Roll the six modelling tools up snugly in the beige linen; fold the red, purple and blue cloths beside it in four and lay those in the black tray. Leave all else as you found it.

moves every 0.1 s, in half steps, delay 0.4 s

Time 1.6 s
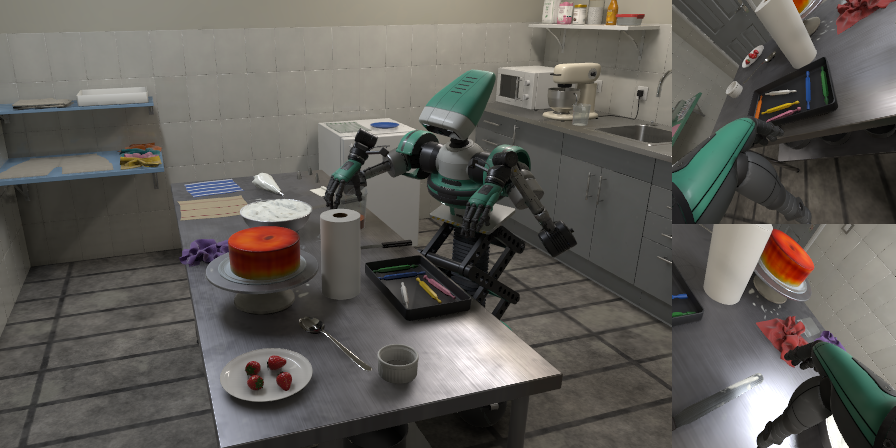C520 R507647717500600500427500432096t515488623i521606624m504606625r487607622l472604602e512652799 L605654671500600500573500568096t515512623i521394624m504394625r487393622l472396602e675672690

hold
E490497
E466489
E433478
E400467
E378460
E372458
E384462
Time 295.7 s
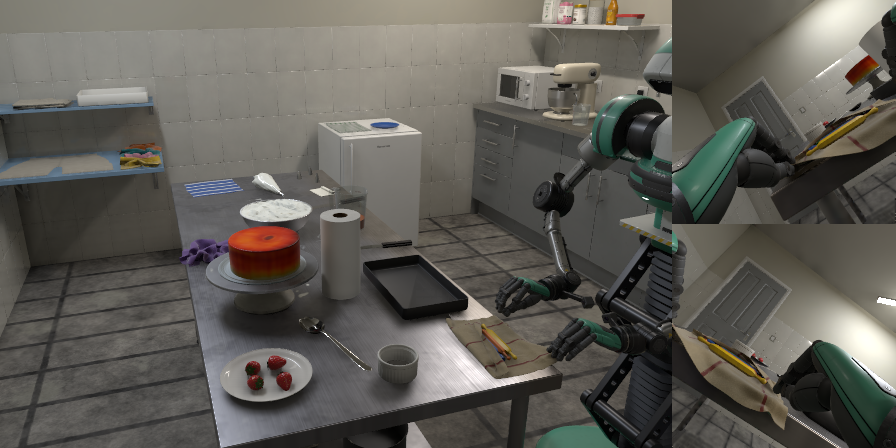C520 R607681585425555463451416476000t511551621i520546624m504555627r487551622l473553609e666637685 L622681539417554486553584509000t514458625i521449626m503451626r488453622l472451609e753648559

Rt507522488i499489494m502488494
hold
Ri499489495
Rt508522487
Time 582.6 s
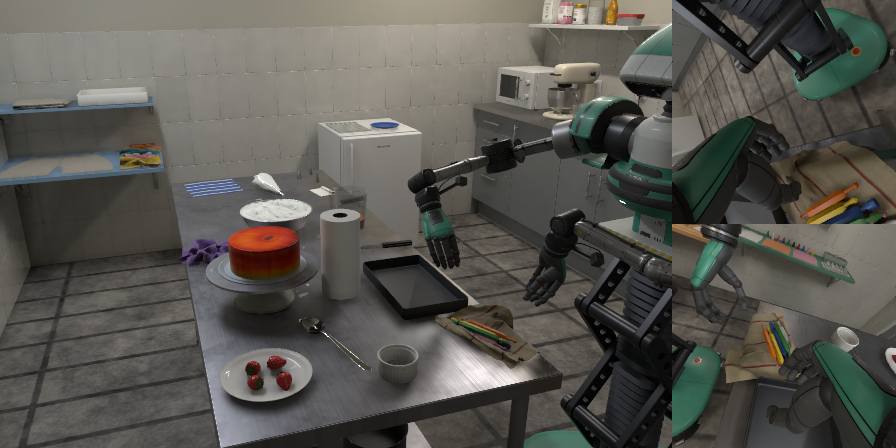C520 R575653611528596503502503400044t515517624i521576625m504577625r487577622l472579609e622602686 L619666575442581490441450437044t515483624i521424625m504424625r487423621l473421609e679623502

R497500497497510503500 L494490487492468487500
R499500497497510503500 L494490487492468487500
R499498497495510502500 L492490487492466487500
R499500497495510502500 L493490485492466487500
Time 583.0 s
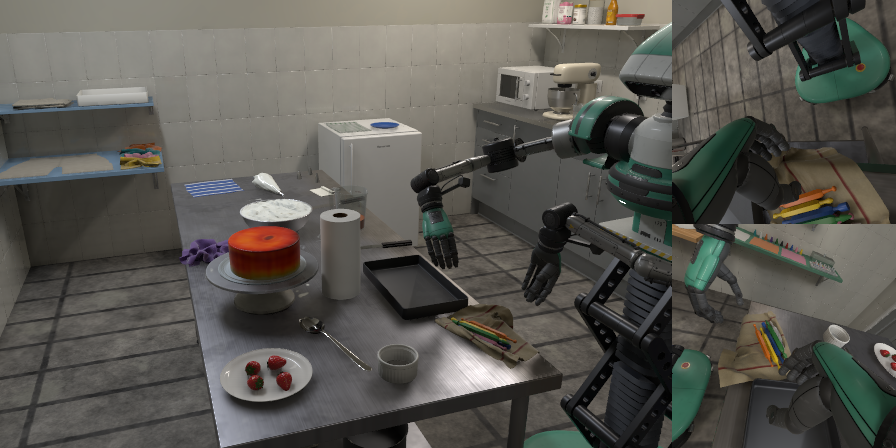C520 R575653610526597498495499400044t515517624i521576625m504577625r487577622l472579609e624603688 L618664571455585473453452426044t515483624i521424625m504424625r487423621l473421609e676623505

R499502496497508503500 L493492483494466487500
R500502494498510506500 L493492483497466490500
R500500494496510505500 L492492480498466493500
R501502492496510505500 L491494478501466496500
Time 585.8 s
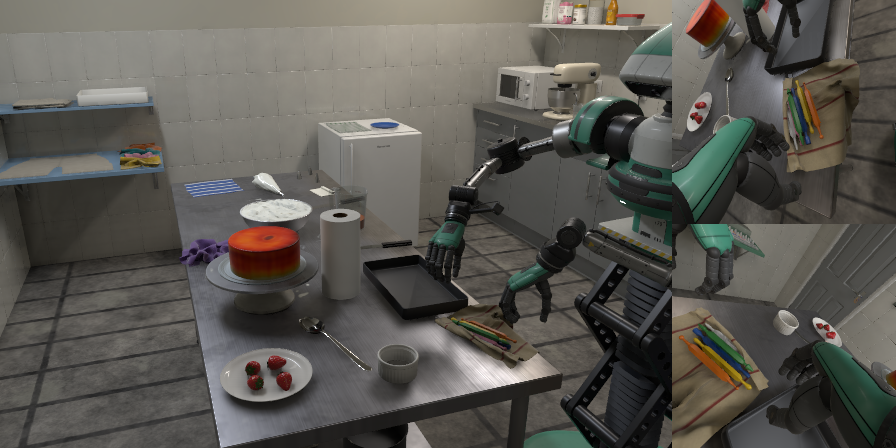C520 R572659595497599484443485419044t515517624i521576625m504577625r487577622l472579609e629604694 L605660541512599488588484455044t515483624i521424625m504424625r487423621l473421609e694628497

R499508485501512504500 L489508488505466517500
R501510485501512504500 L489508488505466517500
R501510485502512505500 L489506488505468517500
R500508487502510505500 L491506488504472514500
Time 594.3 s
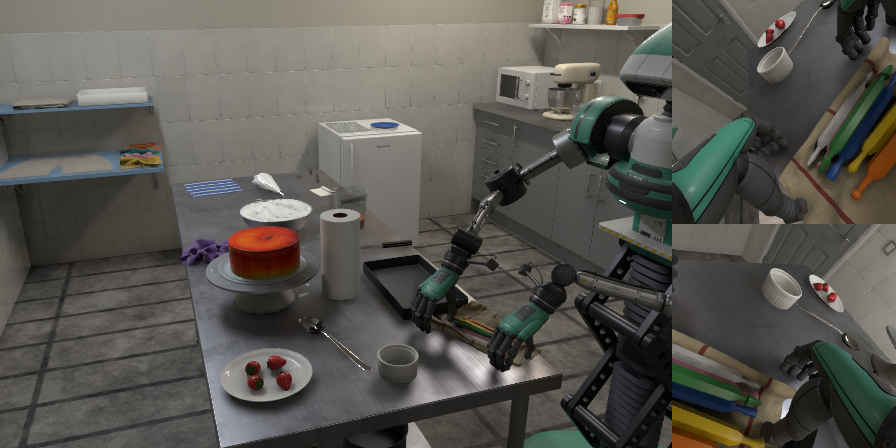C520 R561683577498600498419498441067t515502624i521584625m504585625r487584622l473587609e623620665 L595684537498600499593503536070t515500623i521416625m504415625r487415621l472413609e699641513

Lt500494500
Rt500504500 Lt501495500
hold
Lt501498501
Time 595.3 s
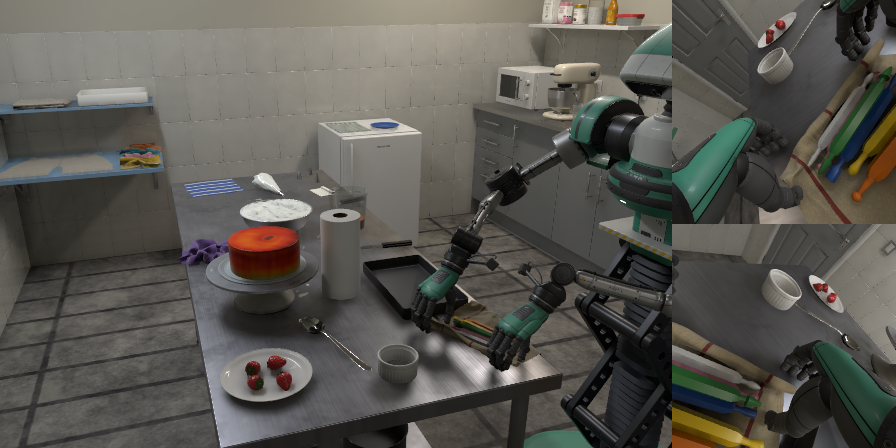C520 R561683577498600498419498441058t515511624i521584625m504585625r487584622l473587609e623620665 L595683537498600499593503536058t515488625i521416625m504415625r487415621l472413609e698641513

R501504503499500502500 L500504500499500502500t501502500
R501502503498500506500 L502502501498500506500
R502502501495500509500t500499499 L503502499495500509500t501502500
R502502501494500511500 L502500501494500511500
R501502503495500509500 L498502499497502509500
R497504501 L493504495498504506500t500502500
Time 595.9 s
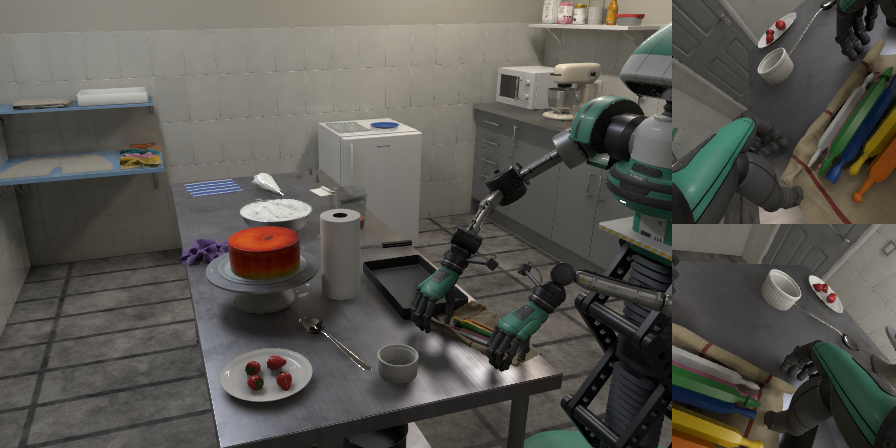C520 R561683577497600498419496441058t515511625i521584625m504585625r487584622l473587609e623620665 L595683537496600499593504536059t515489625i521416625m504415625r487415621l472413609e699641513

R496504501499502502500t500499500 L486504491499506502500
R494504498499504502500 L482504490499508502500
L482504490499508502500t500498500
R496504501500502500500 L484504490500508500500
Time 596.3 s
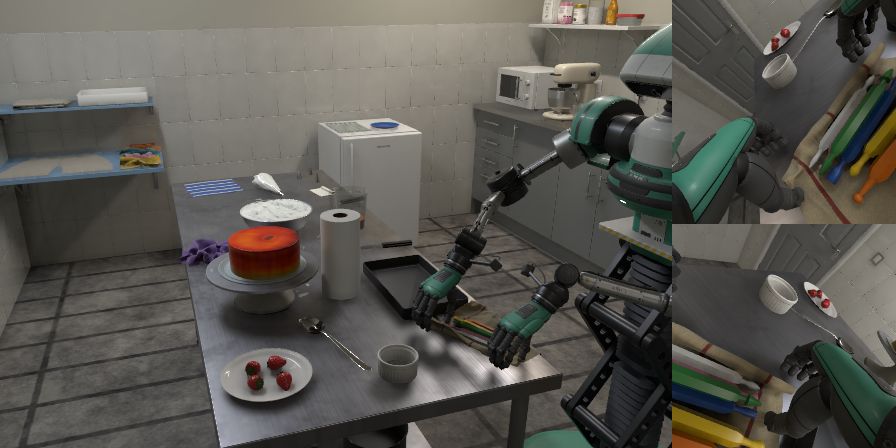C520 R561682577492600495420490441059t515510624i521584625m504584625r487584622l473587609e625621667 L595683536491599496593510535061t515492624i521416625m504415625r487415621l472413609e701641513

R496504501500502500500t500501501 L483502488500508500500t500497500
R494504500500504500500 L482502490499508502500
L482502490499508502500t500497500
R496504499t500503500 L482502490500508500500
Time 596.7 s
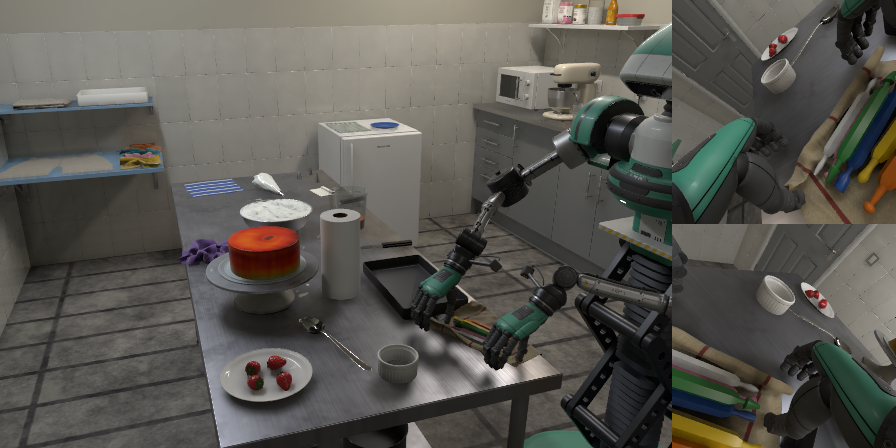C520 R561682576491599494419489443061t515508624i521584625m504584625r487584622l473587609e625621667 L591682535490599497595511530063t515493624i521416625m504415625r487415621l472413609e699640511

R496504499499502502500 L482500490500506500500t499498500
R494504498499504502500t500503500 L482500492499506502500
R496502499 L481500493499508502500
R496502499500502500500t500502500 L482500492500508500500
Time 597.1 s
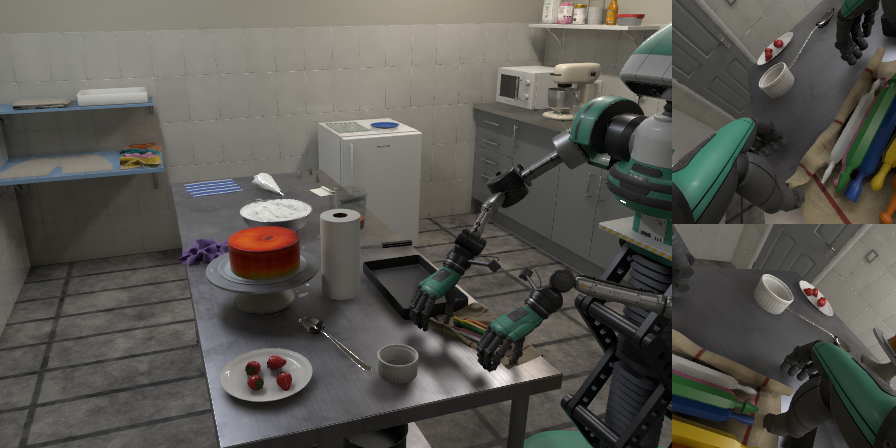C520 R560682576492600495417490444062t515507625i521584625m504584625r487584622l473587609e624622666 L588683533490599497596511525060t516491624i521416625m504415625r487415621l472413609e696638510

R496502499500502500500 L482502492500508500500
R496502499500504500500 L482502492500508500500
R496502499 L484500492500508500500t500501500
R497504497499502502500 L484500492499508502500
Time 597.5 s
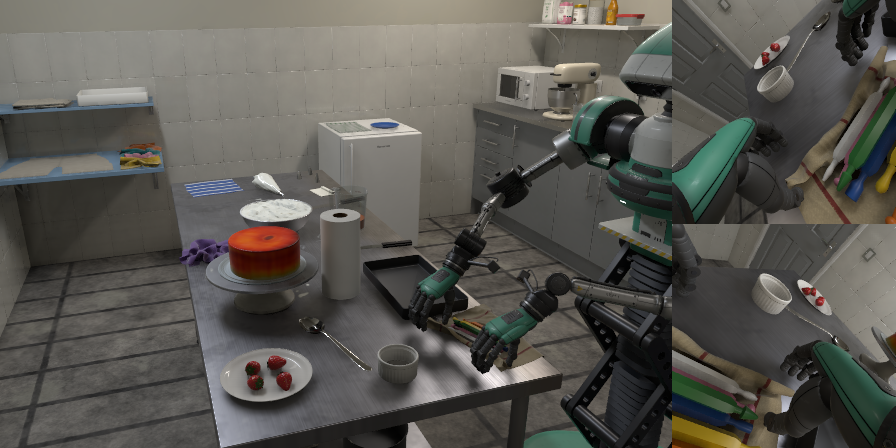C520 R559682576491599495417490446060t515509625i521584625m504584625r487584622l473587609e624622665 L584683531490599498597511520060t515490624i521416625m504415625r487415621l472413609e694637509

R497502497499502502500 L481502493499508502500
R497502497500504500500 L482502492500508500500
Rt501501500 L482502492500508500500
R497502497 L482500492500506500500
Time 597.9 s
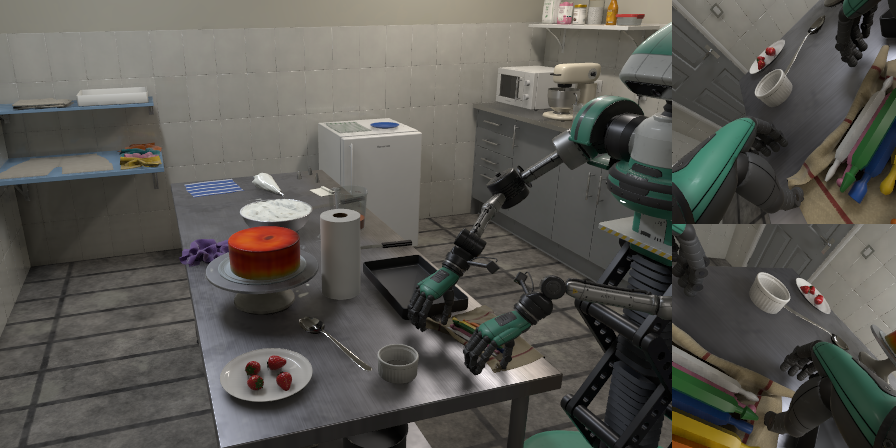C520 R558682575491599495415490448059t515510624i521584625m504584625r487584622l473587609e624622664 L580682529490599498599511513060t515491624i521416625m504415625r487415621l472413609e691635508

R497502497499502502500 L486500493499506502500t500499500
Rt501500500 L489500496
L492502497500502500500
L496502499
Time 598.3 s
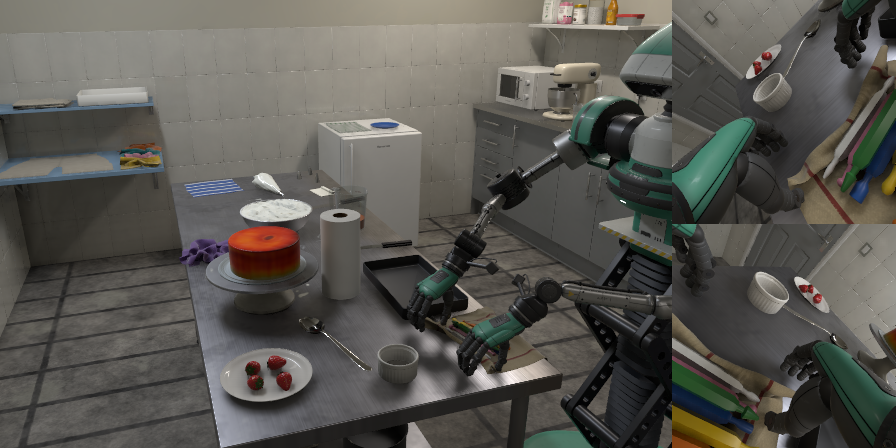C520 R558682575491600495414490449059t515510624i521584625m504584625r487584622l473587609e624622663 L577683528490599499599510508061t515491624i521416625m504415625r487415621l472413609e688633508

hold
hold
hold
Rt501499500 Lt499499500
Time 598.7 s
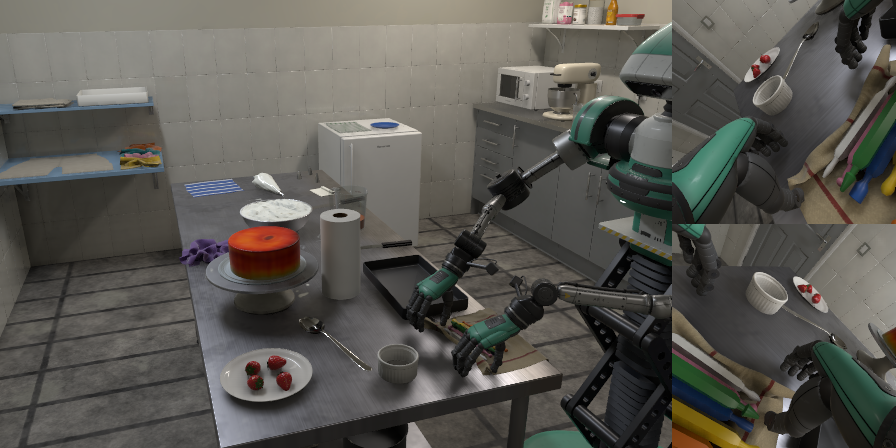C520 R558682575491599495414489450059t515510624i521584625m504584625r487584622l473587609e624622663 L575683527490599499599510506061t515491624i521416625m504415625r487415621l472413609e686633508

L498502499
R498504499 L496502499
L492502497
R498504499 L487502495
R498504499 L485504495
R496504499 L484502497
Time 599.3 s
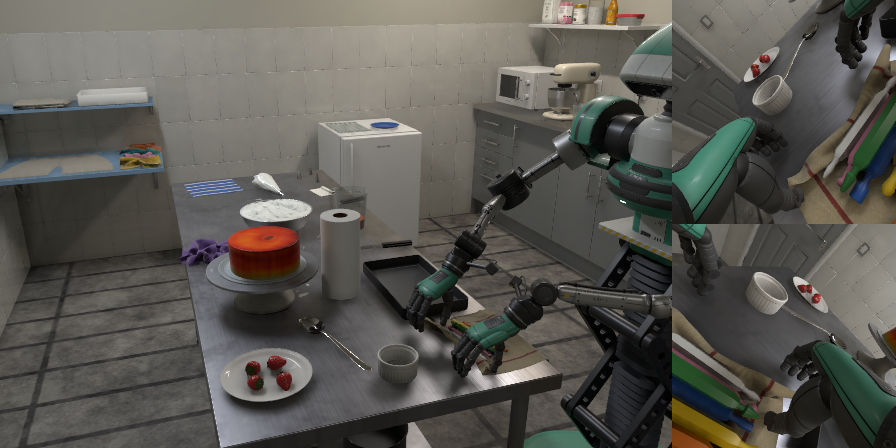C520 R557682575491599495414489450060t515509624i521584625m504584625r487584622l473587609e624622663 L575683527490599499599510506060t515491624i521416625m504415625r487415621l472413609e686633508

L485502495
R496504499t500501500 L483502494
L485502495
R496504499 L485502495t500498500
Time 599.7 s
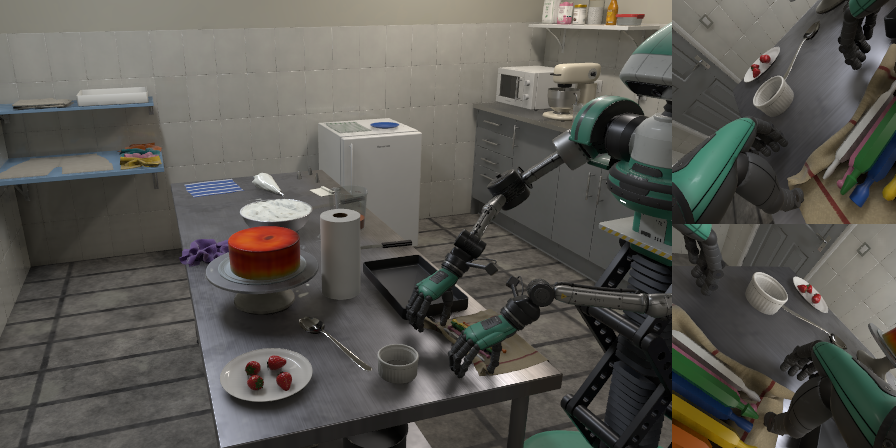C520 R557682575491599495414490450060t515509624i521584625m504584625r487584622l473587609e624622662 L572683526490600499599510506061t515491624i521416625m504415625r487415621l472413609e684632509

L487502495
Rt500502501 L489502496
L492502497t501499501
hold
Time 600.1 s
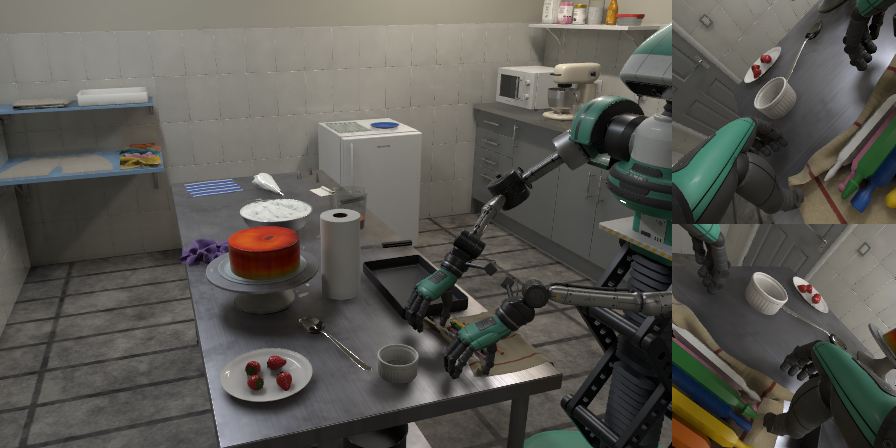C520 R557682574491599495414490450061t515508624i521584625m504584625r487584622l473587609e624622662 L569683525490599499599510506060t515491624i521416625m504415625r487415621l472413609e681631510

hold
R497504501t500502500
hold
R497502501 L500502500
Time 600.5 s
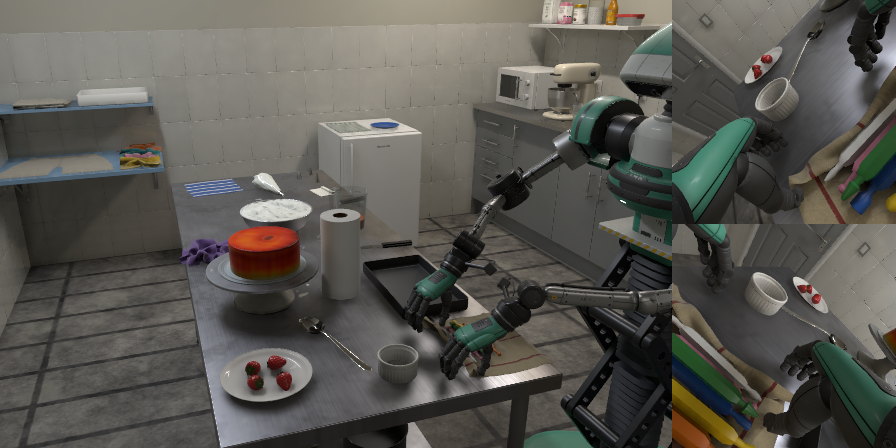C520 R556682574491599495414490450061t515508625i521584625m504584625r487584622l473587609e624622662 L568683525490599499599510506060t515490625i521416625m504415625r487415621l472413609e680630511

R499500502497502503500 L502500501t500499499
R501494504495502507500t499502499 L504494501499502502500
R502490507494502511500 L506486502t500500499
R507486511490502516500t500500499 L509478499501506503500t500501500
R514486515489504519500t500498500 L513472494501510503500
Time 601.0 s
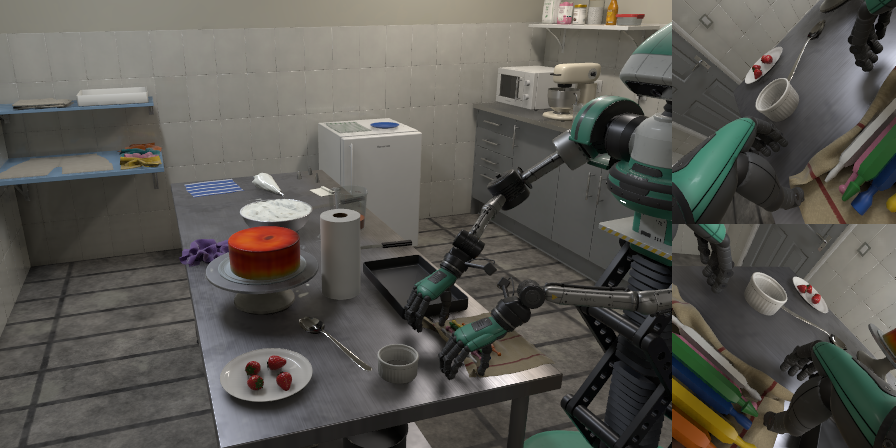C520 R556682574490599495414489450060t515509625i521584625m504584625r487584622l473587609e624622662 L568682525490600499599510506059t515490625i521416625m504415625r487415621l472413609e680630511

R518484521488504521500 L514466490501514504500
R519486524488504523500 L514464490501518504500
R520490522488504521500 L519466488501520504500
R517496517490502516500 L527464484501520503500
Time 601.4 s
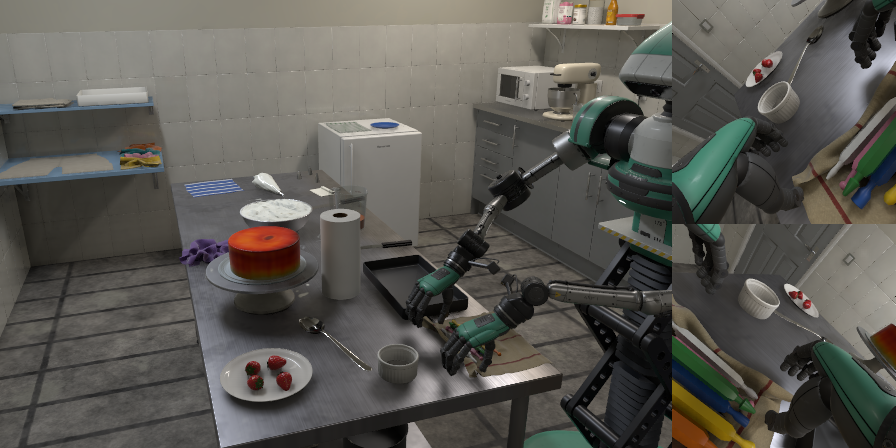C520 R557680576480597489415477453058t515511624i521584625m504584625r487584622l473587609e628625668 L569679524488599499599512502060t515490624i521416625m504415625r487415621l472413609e682630508

R515502512494502511500 L535466478502520501500
R514508509 L540464476500522500500
R513510505 L543468475500522500500
R512510502 L540470478500520500500
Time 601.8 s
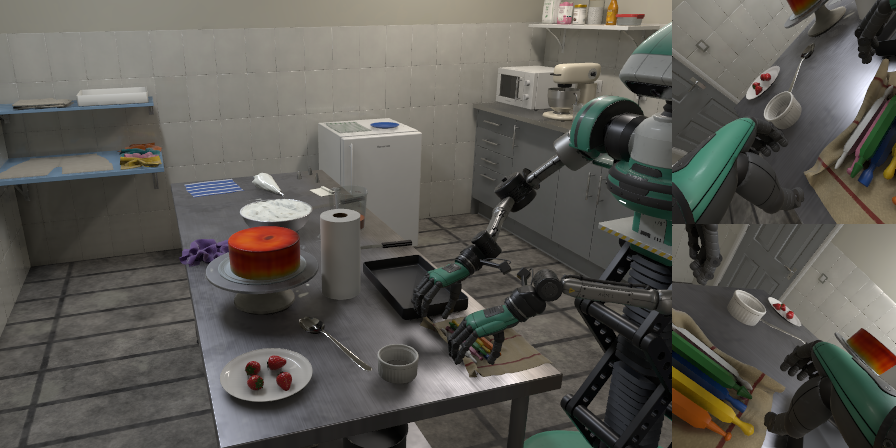C520 R561677580466592482418461458060t515509624i521584625m504584625r487584622l473587609e635628675 L573671522485599501598515489060t515490624i521416625m504415625r487415621l472413609e687628501

R511508498 L531478483501516498500
R509504493 L521486488501512498500
R507502487 L513492492503508499500
R505500487 L509496493500506500500
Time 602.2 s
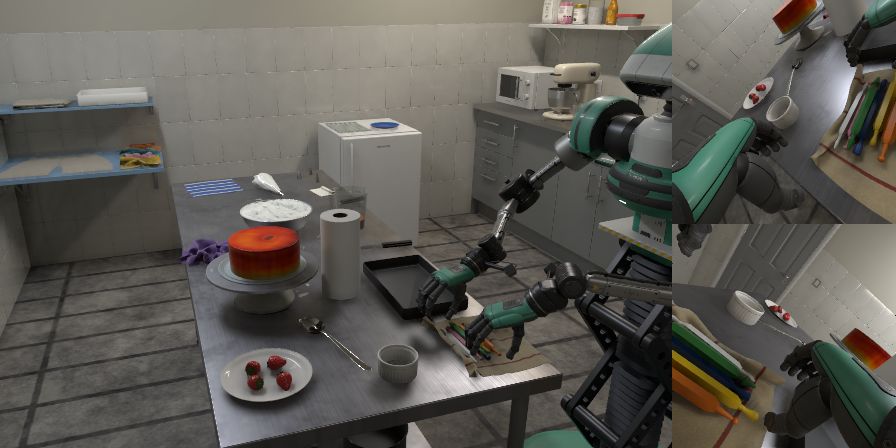C520 R563679582463591481419459458060t515509624i521584625m504584625r487584622l473587609e637630677 L582664517485599503595515474060t515490624i521416625m504415625r487415621l472413609e694624493

R505500487 L508496494500506500500
R505502485 L508496494500506500500
R505502485e493500489 L506494494500506500500
R505500485t501499500e493500491 L506496494500506500500
